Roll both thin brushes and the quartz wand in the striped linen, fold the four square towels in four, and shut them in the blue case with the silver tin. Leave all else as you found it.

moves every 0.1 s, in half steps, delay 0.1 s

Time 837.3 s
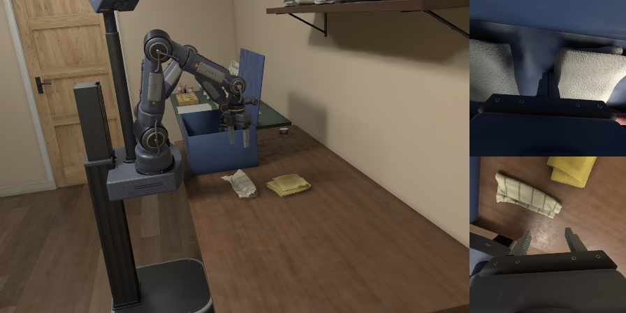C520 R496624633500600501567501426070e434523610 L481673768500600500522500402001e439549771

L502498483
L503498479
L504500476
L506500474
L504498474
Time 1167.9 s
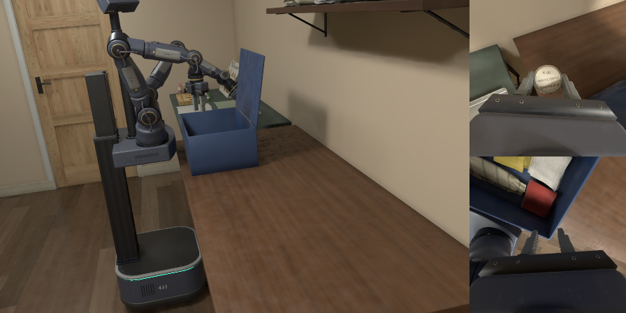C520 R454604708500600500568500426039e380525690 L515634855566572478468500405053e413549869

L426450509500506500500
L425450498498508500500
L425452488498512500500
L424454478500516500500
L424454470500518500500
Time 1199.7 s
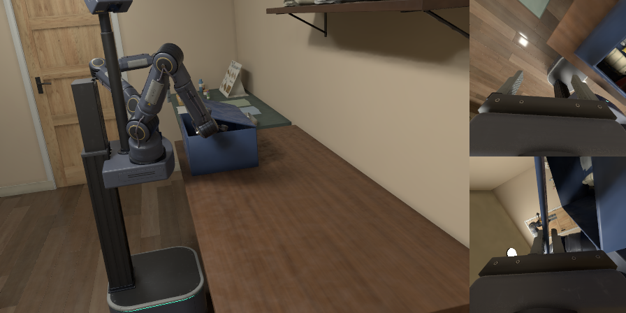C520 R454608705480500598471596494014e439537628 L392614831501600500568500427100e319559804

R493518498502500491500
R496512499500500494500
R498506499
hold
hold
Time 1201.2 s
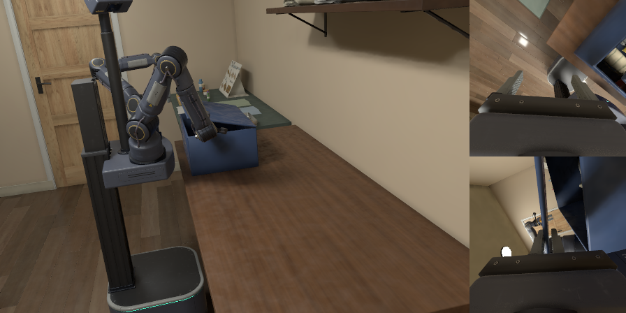C520 R453612704480502598477597494014e442539627 L392614831500600500568500427100e319559804

R497504497491498498509
R499506496489498497500
R499506496486496495504
R499508494484496496500
R499508494484496494505
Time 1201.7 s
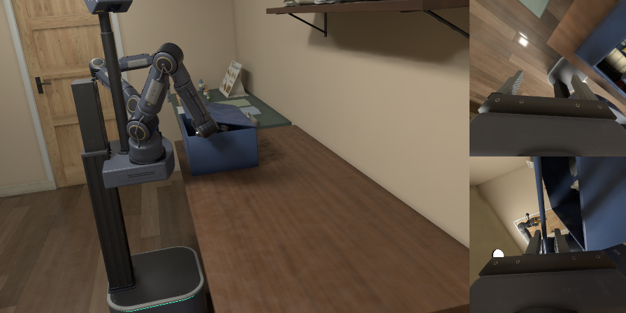C520 R452614704477512597480597483027e439536629 L392614831500600500568500427100e319559804

R499508494484496494500
R499508494484496496505
R498508492484496496500
R498508492484496494503
R499508494484496494500
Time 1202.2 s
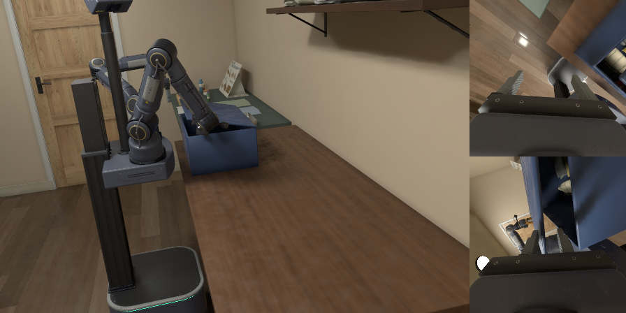C520 R452616702475527593485594469040e433532631 L392614831500600500568500427100e319559804

R499506494484498496504
R498506492484496496500
R498506492484496494504
R500508492484496494500
R500508492486498493503
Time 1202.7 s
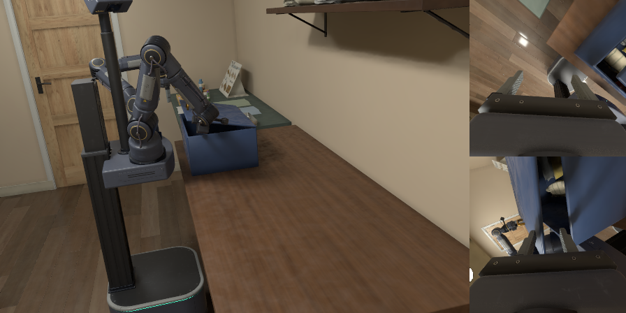C520 R452618701474541587491589455048e428529632 L392614831500600500568500427100e319559804

R500506492486498495500
R498506492484496496500
R500508492486496493500
R500512494487498491500
R499518494493498489500
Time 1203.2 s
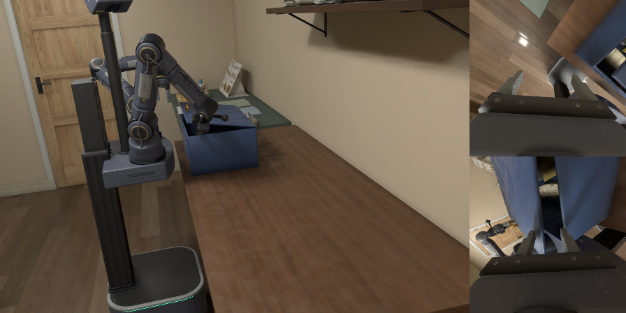C520 R452620699474554580497583444051e423527633 L392614831500600500568500427100e319559804

R497520497498498490505
R498518499500500492500
R498514499500502494500
R498508499
R500502498502500500505
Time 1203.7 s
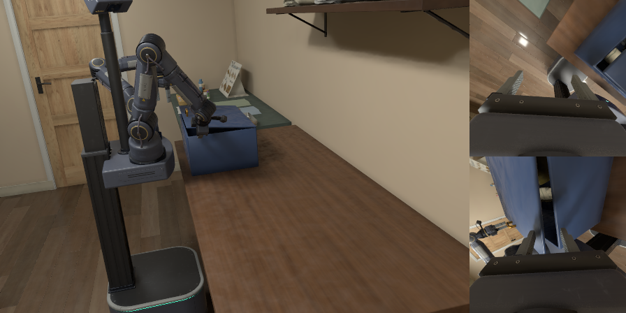C520 R452625699478557579503581442056e424527633 L392614831501600500568500427100e319559804

hold
hold
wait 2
R500500500500500498503
R500502500
R498504499500500498494
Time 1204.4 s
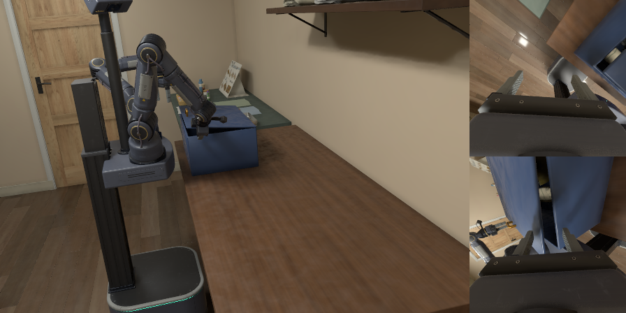C520 R452625699478557579503582442059e424528633 L392614831501600500568500427100e319559804

R498506499500500498500
R500508498501500496500
R500510498501500496504
R498510499501500496514
R498510500501500496500
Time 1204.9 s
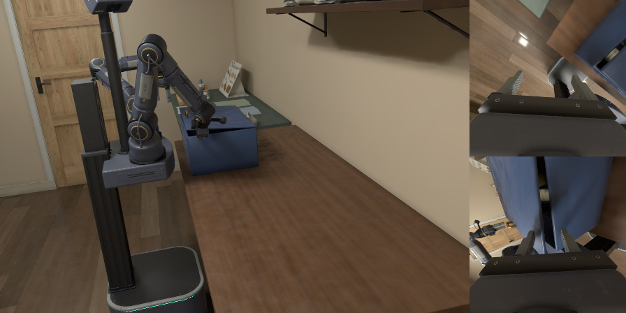C520 R452627699479557579506582443053e425528633 L392614831501600500568500427100e319559804

R498512500500500494500
R500512498500500494500
R500510498501500496485
R500510498501500496500
R500510500501500496500
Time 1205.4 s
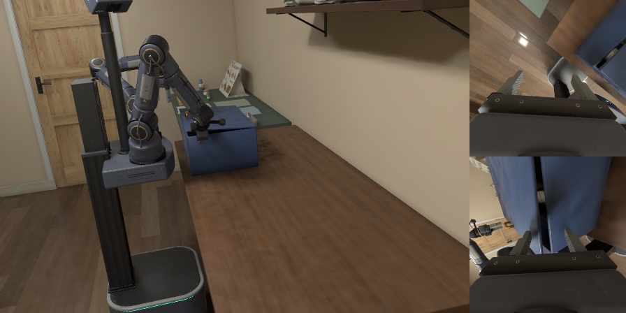C520 R452630699482558580509582443068e427529633 L392614831501600500568500427100e319559804

R500510500501500496500
R500512498500500494500
R500512498500500494500
R500510500501500496500
R500500498500500500500
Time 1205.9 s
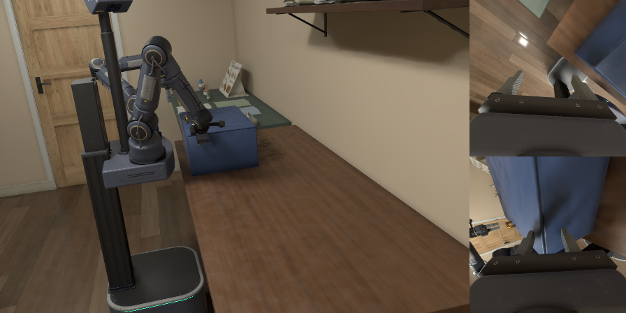C520 R452632699485558580513582444054e429530632 L392614831501600500568500427100e319559804

hold
hold
R500500500
hold
hold
R500494492500500498505
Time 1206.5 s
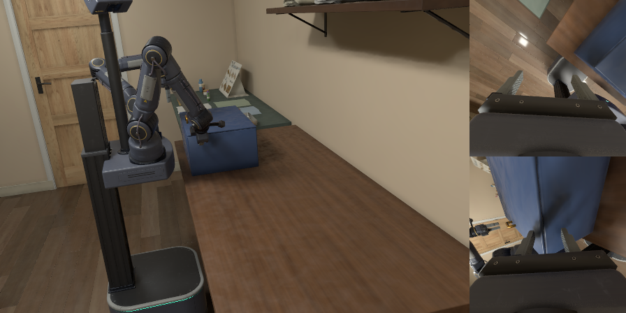C520 R452632699485557580513582444053e429530632 L392614831501600500568500427100e319559804

R502488483
R505482472
R507476463498500500510
R509472452496500499500
R509468444491500498507
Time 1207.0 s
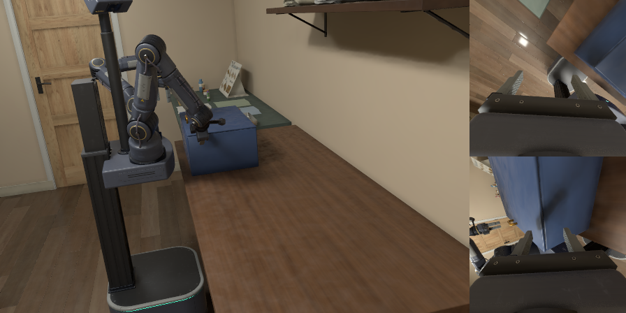C520 R453628692485558580514581443063e424528632 L392614831500600500568500427100e319559804

R509470438487500497500
R509474438483500498507
R510474434481500499500
R510474434481500497508
R510476434481500497500
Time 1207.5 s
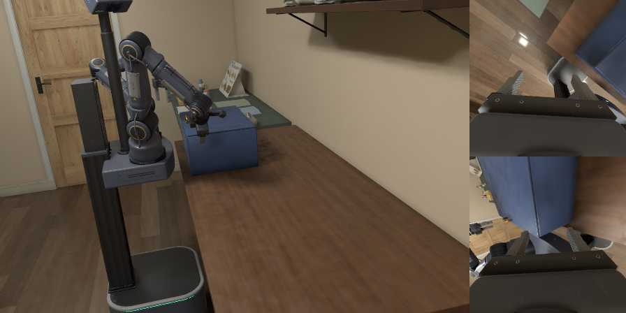C520 R455621676487569571515572433084e410524633 L392614831500600500568500427100e319559804

R508476434481500497507
R508476434481500497500
R510476435481500497505
R510478442483500498500
R507482453485500500500
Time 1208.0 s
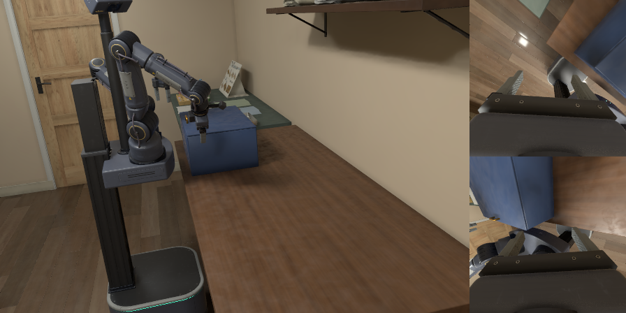C520 R458614659489581558517559421097e401523634 L392614831501600500568500427100e319559804

R505486464489500499500
R504490474491500498500
hold
R501498496498500500505
hold
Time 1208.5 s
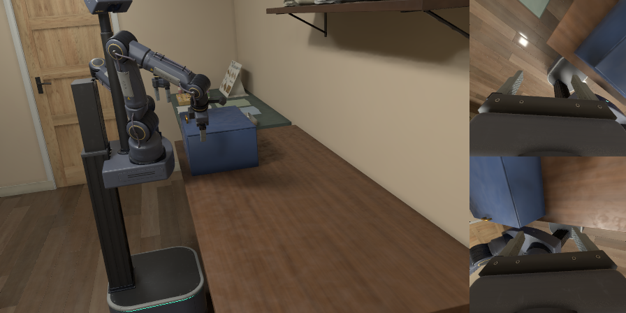C520 R459612652490585552517553417097e398523635 L392614831501600500568500427100e319559804

hold
hold
R498500500500500500497
hold
hold
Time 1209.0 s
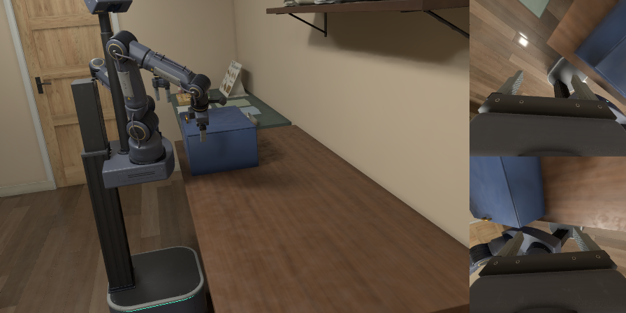C520 R458612652490585551517552417100e398523635 L392614831501600500568500427100e319559804

hold
hold
hold
hold
hold
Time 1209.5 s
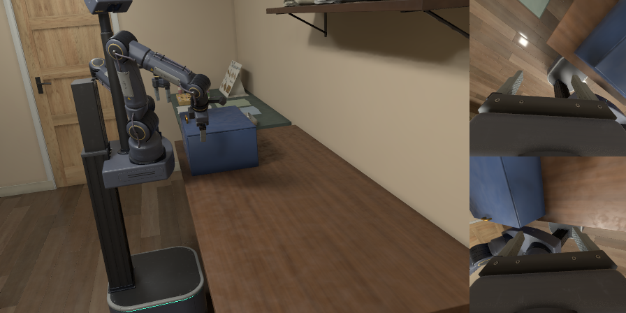C520 R458612652490585551517552417099e398523635 L392614831501600500568500427100e319559804

hold
hold
hold
hold
hold
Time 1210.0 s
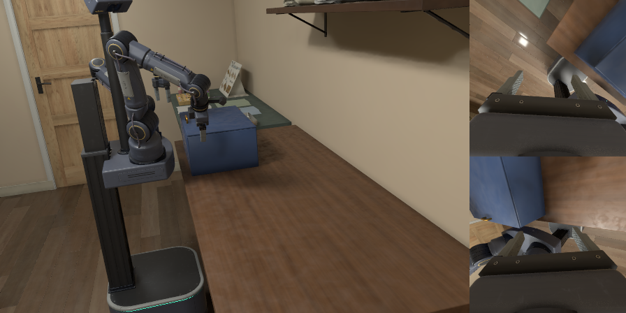C520 R458612652490585551517552417099e398523635 L392614831501600500568500427100e319559804

done
